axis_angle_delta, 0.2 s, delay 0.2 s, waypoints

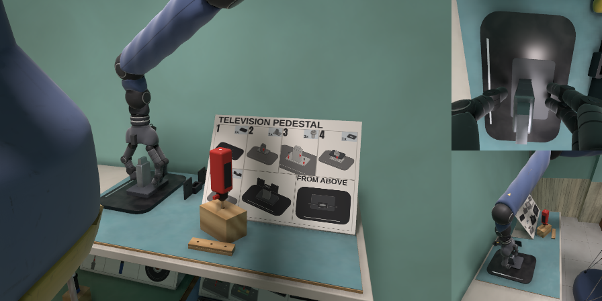R 876 68 884, 0 0 -100, -22 -97 0, 70, tips 0 -47 177, 15 46 178, -15 46 178. Base. Camera -116 -339 1290, 95 13 -29, 13 -99 -1

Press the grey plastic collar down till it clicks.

position: 0.0 0.0 -0.4; rotation: 0.59 -0.77 0.25 0.1; gripper: 4.6; thumb: 0.0 1.0 0.0; index: 0.0 -0.9 0.0; middle: 0.0 -0.9 0.0
base: -0.1 -0.1 0.0
